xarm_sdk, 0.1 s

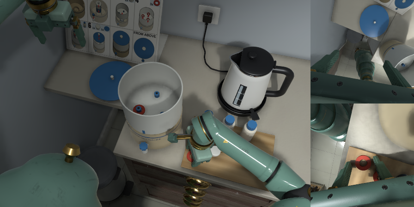R 381 -211 28, -5 13 -99, 93 36 0, 54. L 560 189 353, 0 0 -100, 0 -100 0, 110. Camera 60 -184 919, 49 12 -86, 14 -99 -6
right.set_servo_cartesian([381.2, -210.6, 27.8, 179.7, -8.0, 111.0])
right.set_gripper_position(414)
left.set_servo_cartesian([560.1, 189.4, 352.6, 180.0, 0.0, 0.0])
left.set_gripper_position(850)

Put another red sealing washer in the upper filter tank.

right.set_servo_cartesian([380.8, -211.1, 25.7, 179.7, -8.0, 111.0])
left.set_servo_cartesian([560.3, 189.5, 352.5, 180.0, 0.0, 0.0])
